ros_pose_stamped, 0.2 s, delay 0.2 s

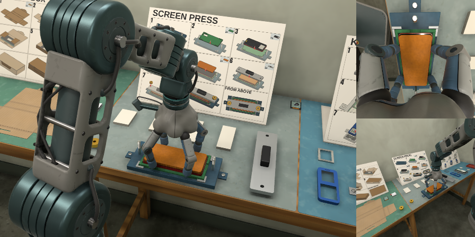R 569 85 39, 0 0 -100, 88 -48 0, 106, tips 0 -62 157, 61 0 158, 0 62 158, -61 0 158. Camera 21 -275 647, 67 43 -60, 55 -83 2
pose: {position: {x: 0.5692, y: 0.0849, z: 0.0388}, orientation: {x: 0.860, y: 0.511, z: -0.001, w: 0.001}}
gripper: {position: 0.1056}
thumb: {thumb_x: 0.0000, thumb_y: -0.0624, thumb_z: 0.1572}
index: {index_x: 0.0614, index_y: 0.0000, index_z: 0.1577}
middle: {middle_x: 0.0000, middle_y: 0.0622, middle_z: 0.1577}
ring: {ring_x: -0.0613, ring_y: 0.0000, ring_z: 0.1577}

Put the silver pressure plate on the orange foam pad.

pose: {position: {x: 0.5693, y: 0.0849, z: 0.0387}, orientation: {x: 0.860, y: 0.511, z: -0.001, w: 0.001}}
gripper: {position: 0.1203}
thumb: {thumb_x: 0.0000, thumb_y: -0.0696, thumb_z: 0.1573}
index: {index_x: 0.0691, index_y: 0.0000, index_z: 0.1578}
middle: {middle_x: 0.0000, middle_y: 0.0698, middle_z: 0.1577}
ring: {ring_x: -0.0706, ring_y: 0.0000, ring_z: 0.1576}
